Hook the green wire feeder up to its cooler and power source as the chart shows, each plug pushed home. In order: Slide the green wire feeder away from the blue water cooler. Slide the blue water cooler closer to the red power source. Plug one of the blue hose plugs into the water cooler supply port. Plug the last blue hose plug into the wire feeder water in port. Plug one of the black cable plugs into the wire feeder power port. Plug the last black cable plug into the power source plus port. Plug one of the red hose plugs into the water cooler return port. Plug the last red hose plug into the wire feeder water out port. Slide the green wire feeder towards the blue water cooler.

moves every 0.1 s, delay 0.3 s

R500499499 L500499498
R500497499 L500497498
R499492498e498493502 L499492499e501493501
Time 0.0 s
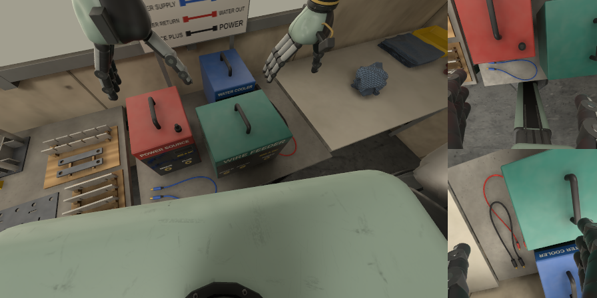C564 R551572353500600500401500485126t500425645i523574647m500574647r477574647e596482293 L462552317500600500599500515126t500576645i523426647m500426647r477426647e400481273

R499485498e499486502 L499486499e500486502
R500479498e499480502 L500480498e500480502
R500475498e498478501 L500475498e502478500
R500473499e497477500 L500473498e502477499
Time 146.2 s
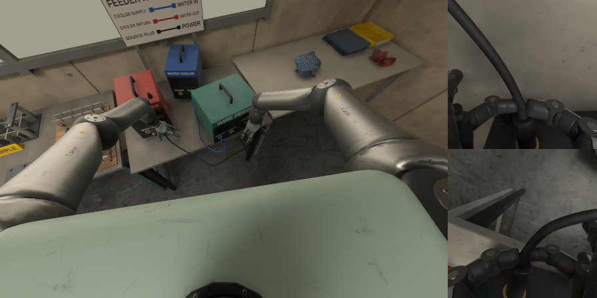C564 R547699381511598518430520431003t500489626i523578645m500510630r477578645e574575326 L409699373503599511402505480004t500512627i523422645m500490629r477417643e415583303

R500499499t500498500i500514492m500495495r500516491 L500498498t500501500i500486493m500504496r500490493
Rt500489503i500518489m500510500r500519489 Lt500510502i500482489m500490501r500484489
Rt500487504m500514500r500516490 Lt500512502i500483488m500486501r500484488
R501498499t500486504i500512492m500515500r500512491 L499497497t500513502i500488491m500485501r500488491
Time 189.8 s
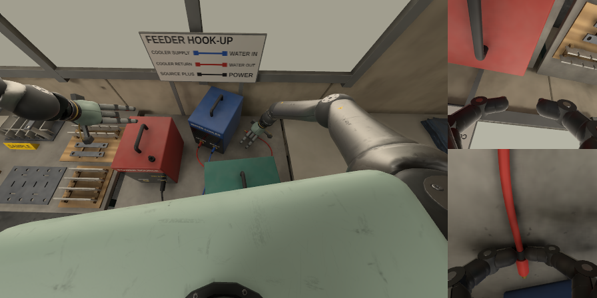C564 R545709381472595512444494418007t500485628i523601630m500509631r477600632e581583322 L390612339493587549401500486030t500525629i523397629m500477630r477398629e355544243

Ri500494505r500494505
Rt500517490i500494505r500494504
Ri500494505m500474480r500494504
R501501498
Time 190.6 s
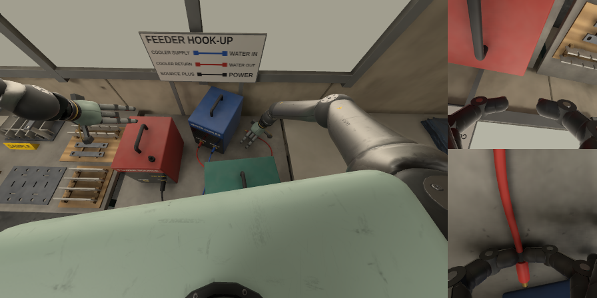C564 R545709380471595510444492418002t500487627i523597634m500507629r477587641e581584322 L390612339493587549401500486030t500525629i523397629m500477630r477398629e355544243

R500479499t500514491i500497502m500477483r500501499
R501478499t500511494i500497502m500481488r500499500
R501484499t500508496i500498501m500486492r500499500
R500493499r500503498
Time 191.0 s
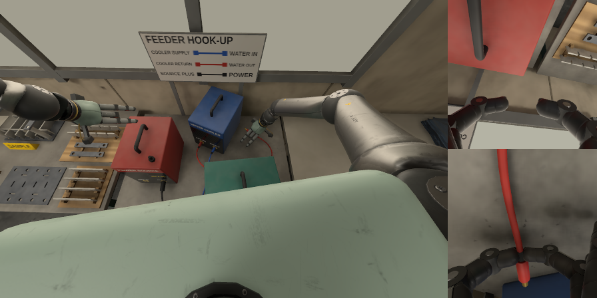C564 R545704380472595511444493418002t500488628i523589640m500508630r477587642e585580323 L390612339493587549401500486030t500525629i523397629m500477630r477398629e355544243

Rt500509495i500501499m500485491
hold
R501499499
R501491498e502492502
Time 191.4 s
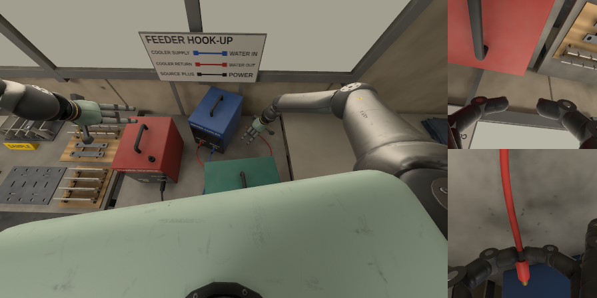C564 R544699380472595511444493418003t500487629i523584643m500508630r477582644e589575323 L390612339493587549401500486030t500525629i523397629m500477630r477398629e355544243

R501479497501501501500e511484502
R501467495502501502500e521476498
R501458492502501502500
R501452492502501503500
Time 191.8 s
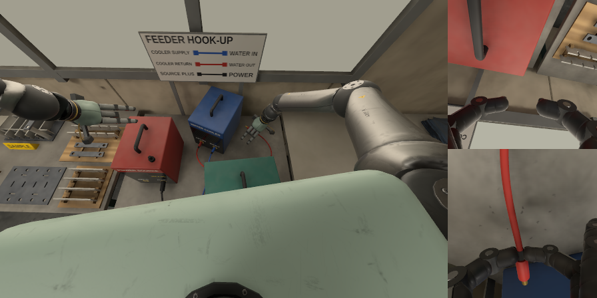C564 R545696380472595511444493418003t500487629i523584643m500508631r477584643e589574323 L390612339493587549401500486030t500525629i523397629m500477630r477398629e355544243

R500451492501501503500t500511494i500505497m500483489r500505497
R499451492501502503500t500513492m500480486
R497450491502502503500t500514491m500478484
R495451489503502504500t500516489m500475481
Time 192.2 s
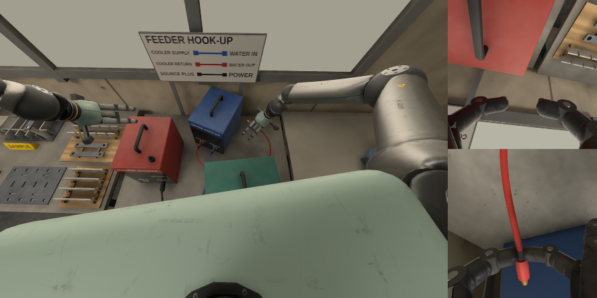C564 R545678377469594515442494419003t500487629i523584643m500508631r477584643e601562321 L390612339493587549401500486030t500525629i523397629m500477630r477398629e355544243

R494452487504502504500t500518488m500473478e521478485
R492452487504502504500t500519487m500472477
R489452488504503504500
R489452488505503504500t500517489m500474480r500499500
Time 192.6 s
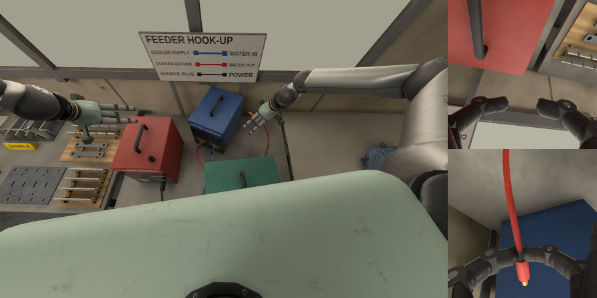C564 R543656373465591520440494420002t500487629i523588641m500507630r477589640e613552314 L390612339493587549401500486030t500525629i523397629m500477630r477398629e355544243

R489452487505503504500t500513492i500499501m500478485r500498501
R488452487505503505500t500510494i500498501m500483490r500498501
R487453488506503505500i500499500m500484490r500496502e510487487
R485454488506503504500t500510494e505486492
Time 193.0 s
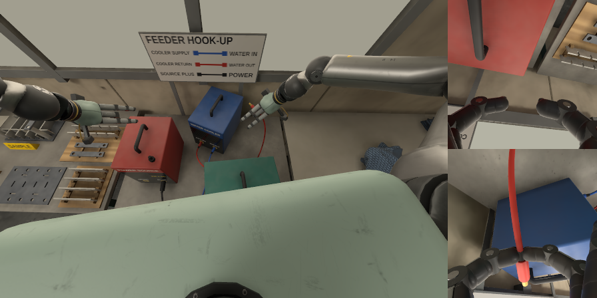C564 R538636368461587528437497423002t500488629i523588640m500508630r477588641e621544307 L390612339493587549401500486030t500525629i523397629m500477630r477398629e355544243

R482455486505503504500i500498501m500484490e504487494
R477457486505504505500i500496502r500497501
R473459487506504505500i500495503r500497501
R469462488505504504500
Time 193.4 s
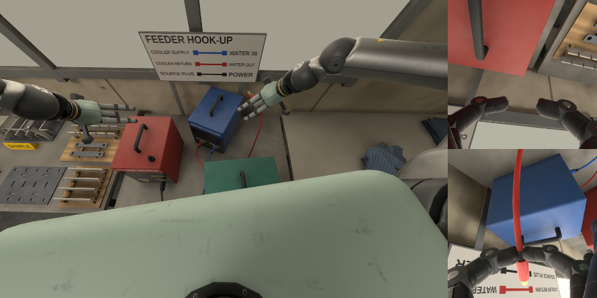C564 R532615364457582538433499426003t500487629i523587641m500508631r477584643e626539301 L390612339493587549401500486030t500525629i523397629m500477630r477398629e354544243

R465464488505505504500t500510494i500497501r500496502
R462468489505505504500e473477523
R459471489505504504500m500483489e465474526
R457474490504505504500t500511493i500498501m500482488e459474528
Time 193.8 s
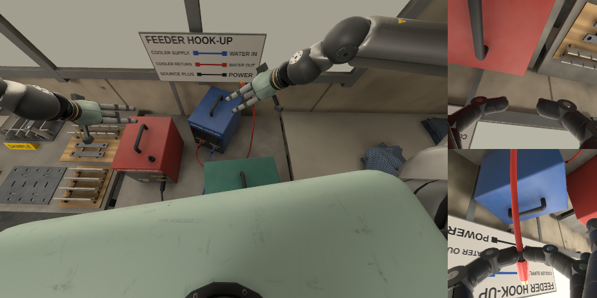C564 R519598359454575547428500430003t500487629i523582644m500508631r477581644e624534303 L390612340493587549401500486030t500525629i523397629m500477630r477398629e354544243

R456477492504505504500t500510494i500497501m500483490e452475528
R454480494504505503500t500512492m500481487e444472526
R453483495503506502500t500510494i500497501m500483489r500499500
R452486496502506502500i500499500
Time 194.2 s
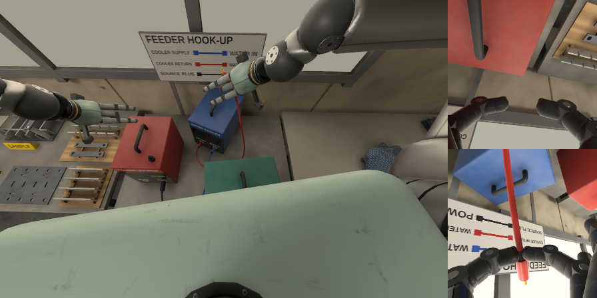C564 R501586355454569555423500436003t500487629i523580644m500508631r477578645e610523313 L390612340493587549401500486030t500525629i523397629m500477630r477398629e355544243

R451489496502506502500
R456492496501505501500i500501500m500484490
R464493497501505501500r500501500e448488502
R472494498501504501500e459491499
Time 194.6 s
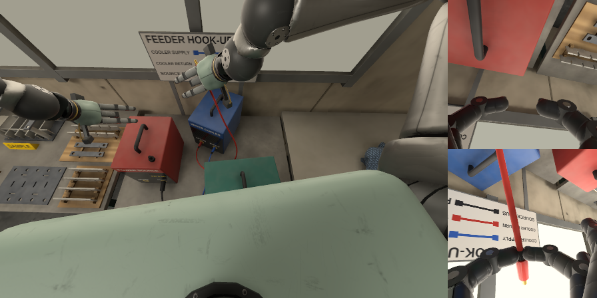C564 R480579354457565562418500443003t500487629i523576645m500508631r477577646e584511323 L390612339493587549401500486030t500525629i523397629m500477630r477398629e355544243

R481496499501502500500e472496499
R491498499501501500500
hold
R502499499
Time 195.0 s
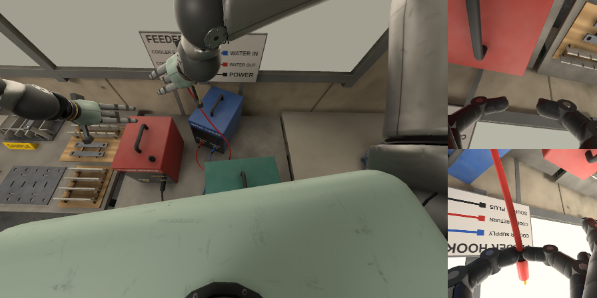C564 R465577354460564566415500448003t500487629i523578645m500508631r477578645e562505325 L390612339493587549401500486030t500525629i523397629m500477630r477398629e355544243

hold
hold
hold
B499501500
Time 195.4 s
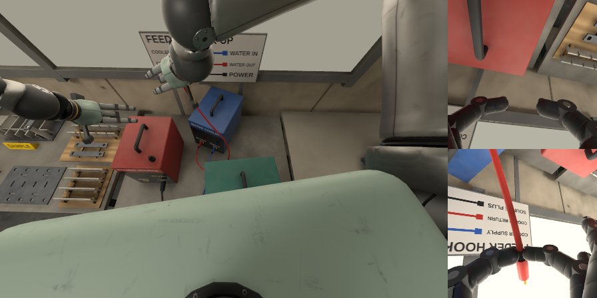C564 R463576354461564566414501449003t500487629i523578645m500508631r477578645e557505325 L390612339493587549401500486030t500525629i523397629m500477630r477398629e355544243

B492508500
R501499498 B482518499
B472528499
B464535499
B460539499
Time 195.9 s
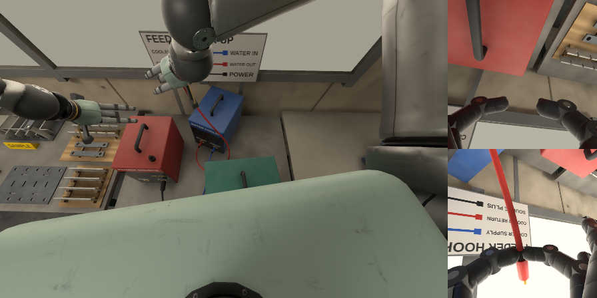C564 R463577354461564566414500449003t500487629i523578645m500508631r477578645e557505323 L390612339493587549401500486030t500525629i523397629m500477630r477398629e354544242

B461539499
B464536500
B472528500
B481519499
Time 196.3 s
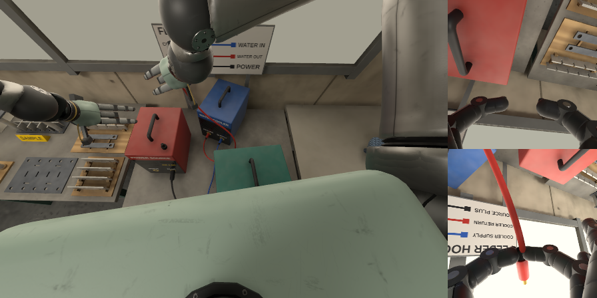C564 R463576353461564566414501448003t500487629i523578645m500508631r477578645e557504324 L390612339493587549401500486030t500525629i523397629m500477630r477398629e355544242

B491508499
B493502500
B486502501
B473505500
